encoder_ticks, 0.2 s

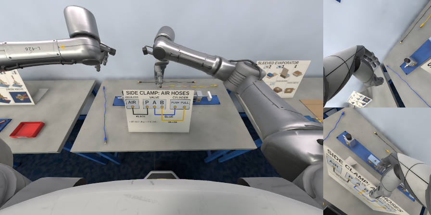R joints 73 28 -58 96 73 -96 70, 616 19 292, -50 0 -87, 86 14 -49, 73, tips 11 6 134, 25 95 135, 6 95 135, -11 95 131. L joints 77 72 -69 129 53 -96 64, 619 303 407, 0 42 -91, -100 0 0, 42, tips 14 -22 134, 25 -80 136, 6 -80 135, -11 -81 131. Torso joints 844. Base. Head 0 53. Camera 131 1 714, 59 0 -80, 0 -100 0
2881,2372,1389,3145,2879,955,2846,73,11,6,134,25,95,135,6,95,135,-11,95,131,2928,2863,1265,3513,2655,956,2775,42,14,-22,134,25,-80,136,6,-80,135,-11,-81,131,844,0,0,2048,2048,2654

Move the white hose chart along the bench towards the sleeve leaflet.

2877,2372,1388,3149,2877,957,2849,55,13,16,134,25,85,135,6,84,135,-11,85,131,2928,2863,1265,3513,2655,957,2775,43,14,-22,134,24,-80,136,6,-80,135,-11,-81,131,844,0,0,2048,2048,2654
